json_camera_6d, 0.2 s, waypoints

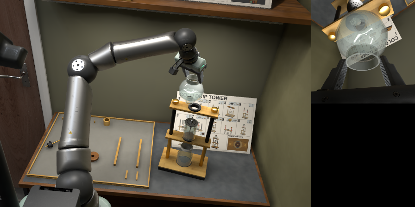R 153 -106 1207, 24 49 84, -78 -42 47, 56. Base. Camera 1910, 8 -81 -59
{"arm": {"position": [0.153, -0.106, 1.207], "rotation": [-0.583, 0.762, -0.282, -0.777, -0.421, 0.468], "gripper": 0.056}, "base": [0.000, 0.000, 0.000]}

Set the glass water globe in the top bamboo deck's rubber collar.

{"arm": {"position": [0.182, -0.108, 1.219], "rotation": [-0.594, 0.756, -0.275, -0.766, -0.428, 0.480], "gripper": 0.048}, "base": [0.000, 0.000, 0.000]}
